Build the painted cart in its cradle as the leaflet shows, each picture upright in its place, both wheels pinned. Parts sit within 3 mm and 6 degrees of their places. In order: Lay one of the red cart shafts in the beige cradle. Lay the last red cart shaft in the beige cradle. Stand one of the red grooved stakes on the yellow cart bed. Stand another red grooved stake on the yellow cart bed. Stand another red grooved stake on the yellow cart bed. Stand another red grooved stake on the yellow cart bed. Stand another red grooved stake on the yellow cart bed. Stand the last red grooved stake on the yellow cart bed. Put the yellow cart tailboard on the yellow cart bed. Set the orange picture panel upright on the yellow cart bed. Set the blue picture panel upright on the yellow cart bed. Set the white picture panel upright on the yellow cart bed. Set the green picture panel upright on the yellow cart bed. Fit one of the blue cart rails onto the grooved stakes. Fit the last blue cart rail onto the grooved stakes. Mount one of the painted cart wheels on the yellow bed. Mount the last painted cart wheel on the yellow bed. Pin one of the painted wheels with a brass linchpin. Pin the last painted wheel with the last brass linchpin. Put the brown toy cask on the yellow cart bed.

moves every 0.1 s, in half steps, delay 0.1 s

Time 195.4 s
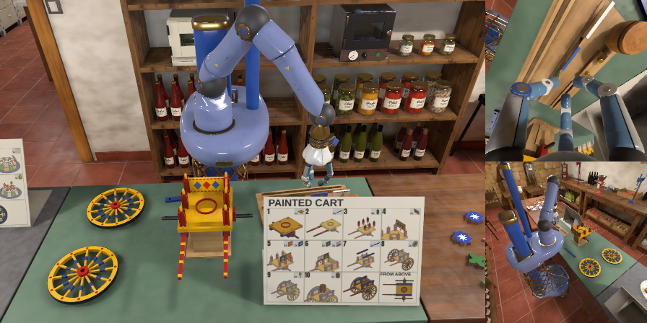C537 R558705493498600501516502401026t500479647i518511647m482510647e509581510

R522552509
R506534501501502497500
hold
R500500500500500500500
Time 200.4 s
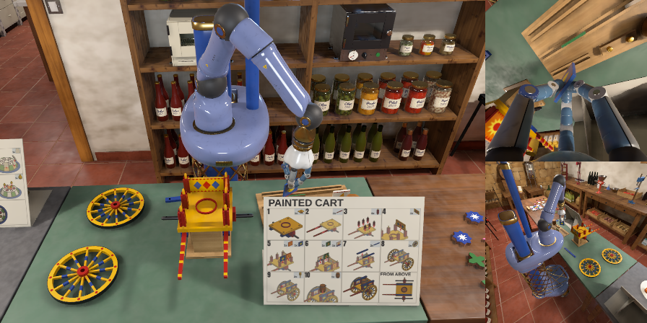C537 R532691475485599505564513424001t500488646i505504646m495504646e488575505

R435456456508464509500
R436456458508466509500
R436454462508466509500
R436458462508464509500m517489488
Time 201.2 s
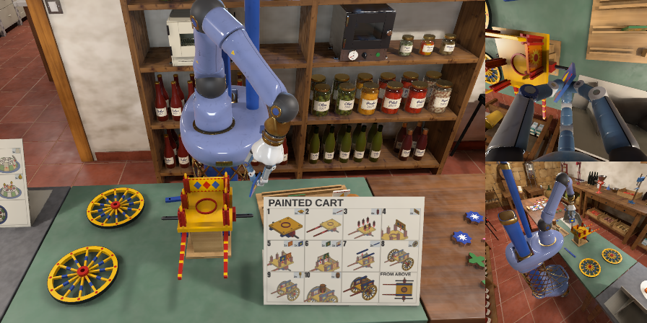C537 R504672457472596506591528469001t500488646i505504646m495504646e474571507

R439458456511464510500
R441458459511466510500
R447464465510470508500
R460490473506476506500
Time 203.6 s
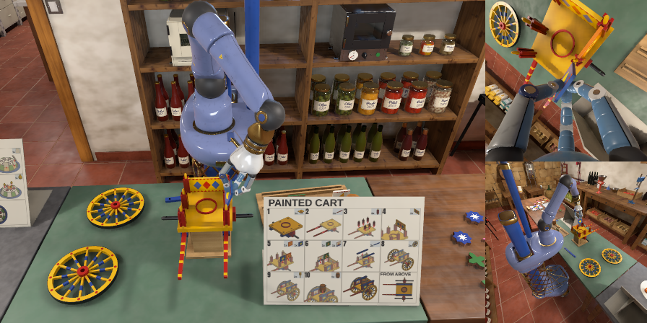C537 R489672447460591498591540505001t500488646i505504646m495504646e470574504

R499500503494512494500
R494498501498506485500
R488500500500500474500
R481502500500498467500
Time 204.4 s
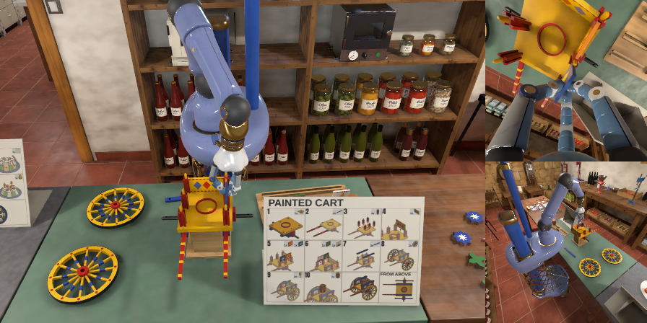C537 R485674448491600497600509501001t500488646i505504646m495504646e458569511

hold
hold
hold
R497522502
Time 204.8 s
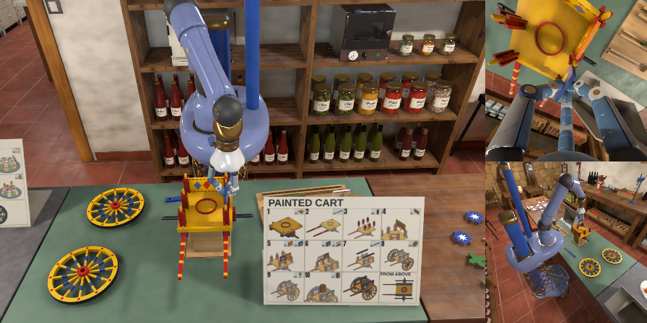C537 R485674448493600497600507501001t500488646i505504646m495504646e457569511

R496544505
R498550501
R500544500499498498500
R500526500
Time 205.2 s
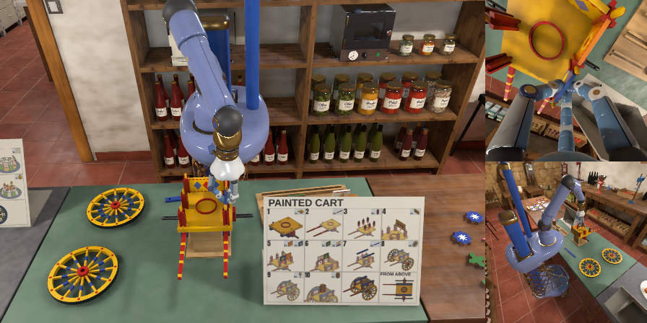C537 R485683448494600497600506501001t500488646i505504646m495504646e456572507

hold
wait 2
R500500500t500508496i491494494m509494494
Rt500501500i499500500m501500500
Rt500499500i501500500m499500500
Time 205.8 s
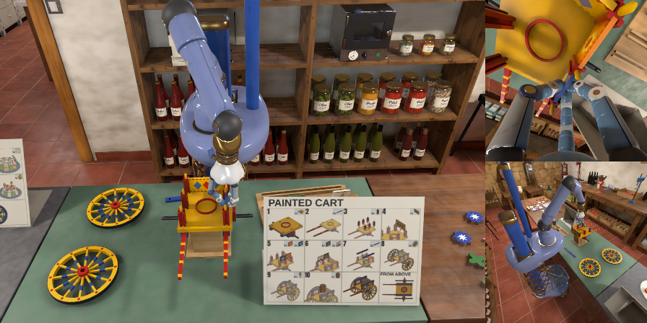C537 R485685448494600497600506502002t500487647i506504646m494504646e456573506

Rt500499500i501501500m499501500
Rt500498499i501501499m498501499
Rt500498499i502501499m498501499
Rt500491499i509505500m491504500
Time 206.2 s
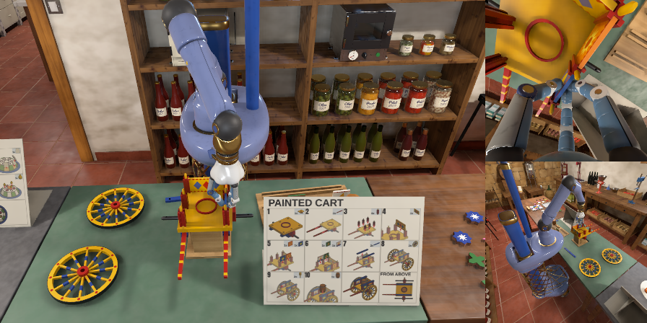C537 R485685448494600497600506502008t500484647i508506646m492506646e456573506

Rt500492500i510505501m491504501
Rt500496500i509504501m492504501
Rm495502501
R502484499t500502500
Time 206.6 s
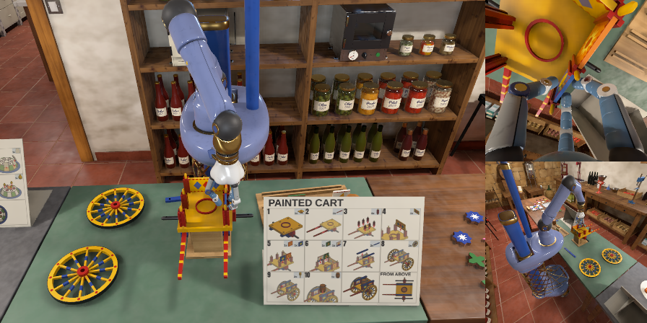C537 R485685448494600497600506502025t500478646i517511647m483510646e456573506

R504456500500502500500i501500500
R521444511500510500500
R548454531500522500500
R571482545499532498500
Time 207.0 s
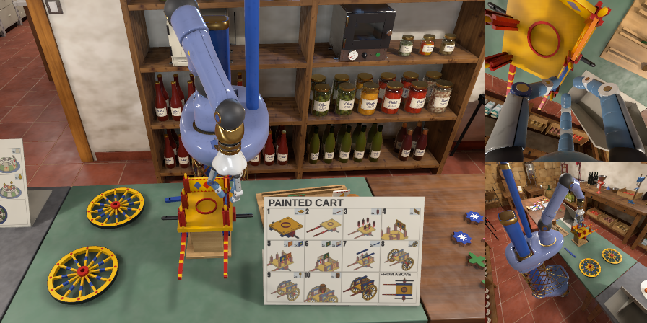C537 R492675452494600497599506491026t500479646i518511647m482510647e460568512

R583510549499538498500
R586528550501538497500
R585532548501538497500
R583532549501540497500
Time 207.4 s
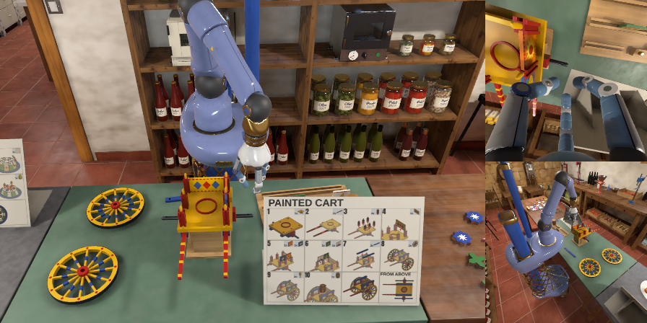C537 R508679460494600498594505466026t500479646i518511647m482510647e469568512

R584532547501540497500
R585532546500540496500
R588532546500540496500
R591530547501538497500
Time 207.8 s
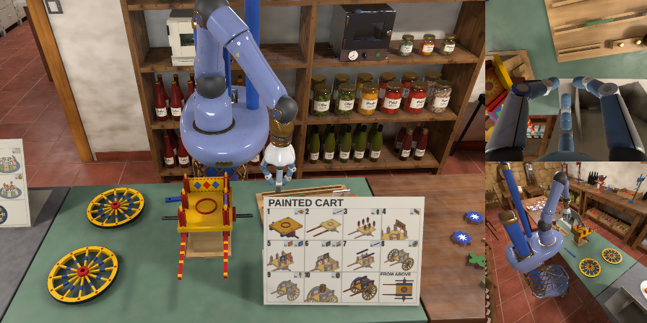C537 R529687471495600499578503437026t500479646i518511647m482510647e481570509

R592528549501538497500e559522489
R594528548499540498500e560522493
R593526543498540497500
R594528545500540496500
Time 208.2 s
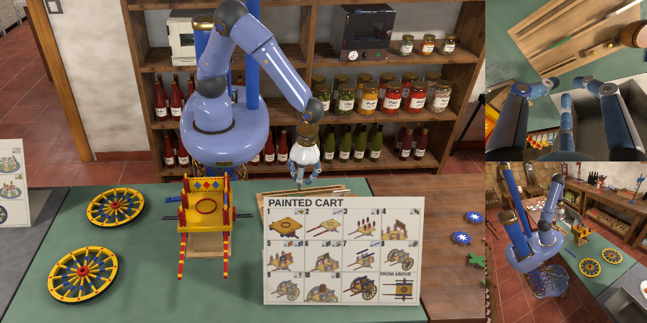C537 R549693480496600500557502418026t500479646i518511647m482510647e494576507

R591530547501540497500
R589532548501540497500
R586534547501538497500
R584534547500538496500
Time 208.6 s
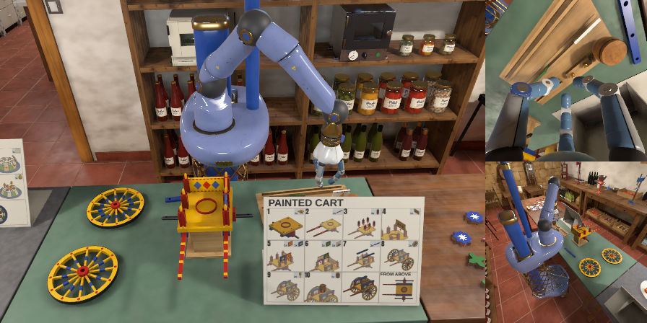C537 R569701490497600502530502405026t500479646i518511647m482510647e510583509

R580536544498538497500
R563542536499530498500
R537550522501518497500
R517542508501508497500
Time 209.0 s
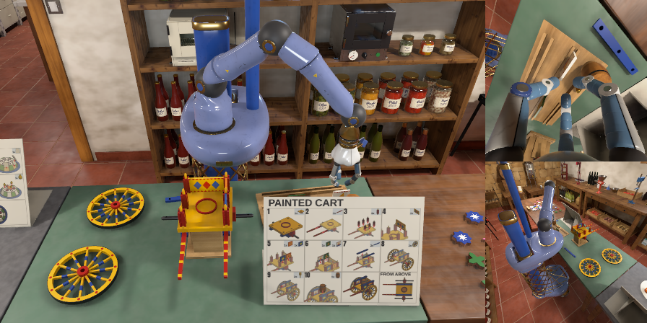C537 R580709496498600502513502401026t500479646i518511647m482510647e522592512

R504520502
R500504500499500498500
hold
hold
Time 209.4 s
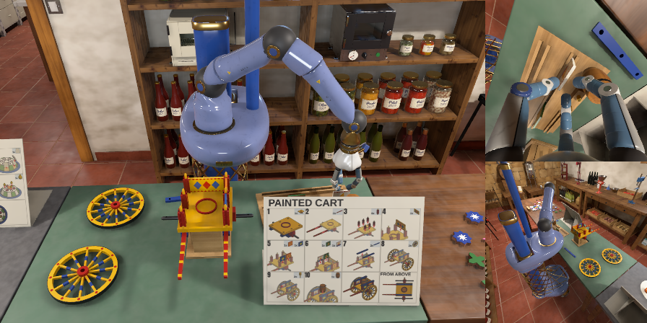C537 R581712496499600502511502401026t500479646i518511647m482510647e524593512

hold
R500516500
R500532500
R499534498
R499526498
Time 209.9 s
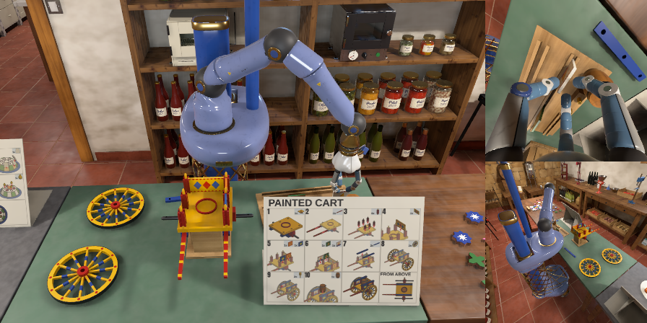C537 R581717496499600502512502401026t500479646i518511647m482510647e525596511

R500518500
R500512500
R500506500
hold
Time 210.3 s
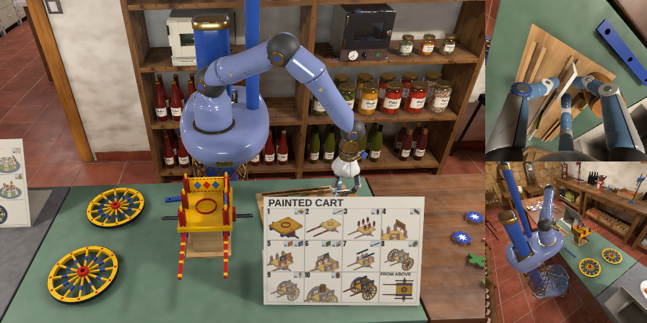C537 R581720496499600502511502401026t500479646i518511647m482510647e527598510

R500500500
hold
Rt500502500i497498500m503499500
Rt500504500i495497500m505497500
Rt500504500
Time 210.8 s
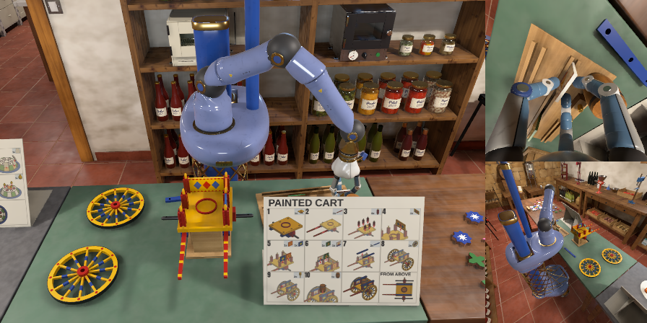C537 R581720496499600501511502401022t500481646i516509647m484509647e527598510

Rt500504500i495497500m505497500
Rt500504500i495497500m505497500
Rt500504500i495497500m505497500
Rt500504501i495497500m505497500
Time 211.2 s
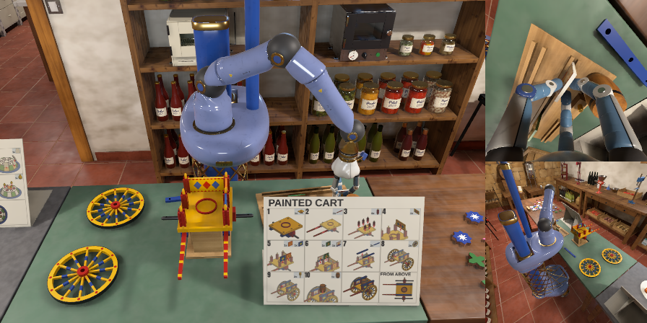C537 R581720496499600501511502401010t500486646i511506647m489506647e527598510

Rt500499500i495497499m505497499
Ri494496499m500499499
Rt500505498i496497498m504497498
R501500502t500512495i490494493m511493493
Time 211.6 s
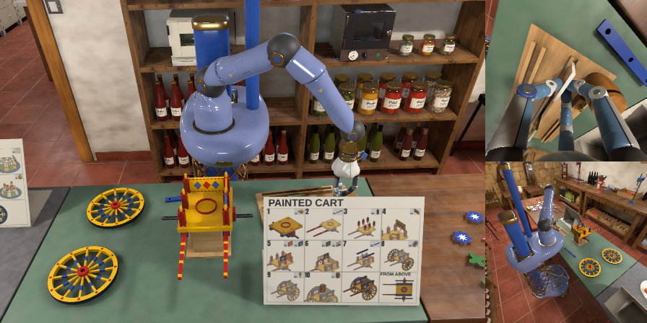C537 R581720496499600501511502401006t500484647i506504647m492505647e527598510

Rt500517492i484490488m518490488
R503498501t500517491i483489486m519489486
R502488499i483489487m518489487
R502476499
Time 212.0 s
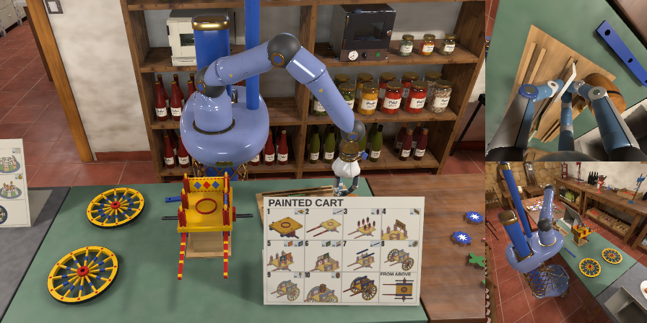C537 R581719496499600501511502401001t500487646i505504646m494504646e527598511

R500466500
R497464499
R497474499
hold
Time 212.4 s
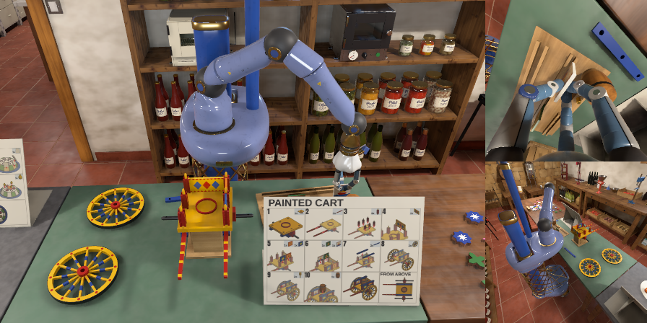C537 R581712496500600501511501401001t500487646i505504646m494504646e524594512

hold
hold
R479480489501492502500
R457458480500486504500
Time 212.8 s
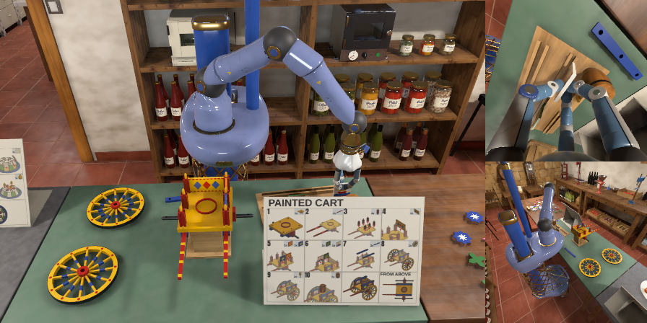C537 R580711495499600502514502401001t500487646i505504646m494504646e523592511

R439440470501480506500
R430430468503476505500
R425424467504474507500e425450490
R421424469504474507500e426452495
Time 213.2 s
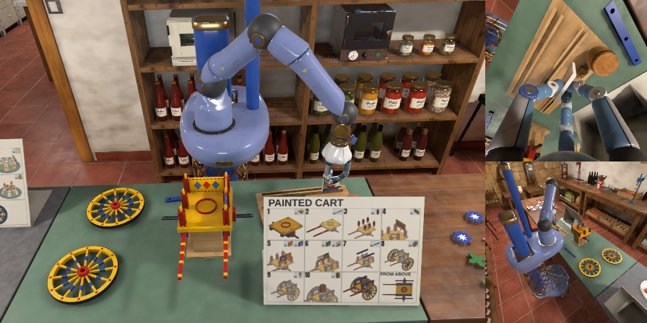C537 R565697489495600502530504405001t500487646i505504646m494504646e509582510

R421428469503472508500
R420430470504472510500
R417432469505472508500
R414434464505472508500
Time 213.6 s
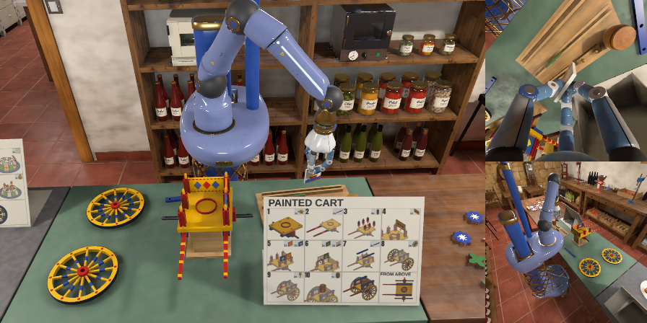C537 R548682483490599503548508413001t500487646i505504646m494504646e495572513

R416436461505472508500
R421440460505472508500
R416444461505470508500
R408446463505470508500
